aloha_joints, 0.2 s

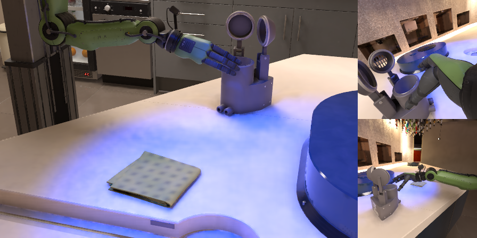R joints 0 7 99 -29 67, 590 -181 1053, 67 49 -56, 67 -72 17, 96, tips 15 -12 123, 21 106 124, 4 106 125, -13 107 122. Torso joints 910. Camera 831 -1431 1506, -26 86 -45, 96 28 -1
[0.003, 0.120, 1.725, -0.510, 1.168, 1.00, 0.015, -0.012, 0.123, 0.021, 0.106, 0.124, 0.004, 0.106, 0.125, -0.013, 0.107, 0.122, 0.910]

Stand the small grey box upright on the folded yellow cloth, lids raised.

[0.048, 0.073, 1.623, -0.451, 1.118, 1.00, 0.015, -0.012, 0.123, 0.021, 0.106, 0.124, 0.004, 0.106, 0.125, -0.013, 0.107, 0.122, 0.910]
